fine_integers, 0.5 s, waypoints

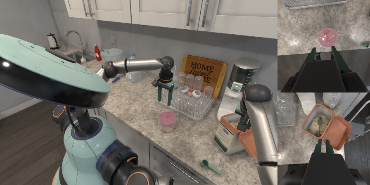R 514 -387 245, 45 -5 -89, -12 -99 -1, 13. L 480 -14 208, 0 1 -100, 0 -100 -1, 51. Camera -81 -368 719, 59 58 -56, 67 -74 -5
51429,-38736,24492,30283,-1930,7310,1326,47971,-1385,20835,-31313,48,3,5136

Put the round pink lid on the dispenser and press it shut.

done
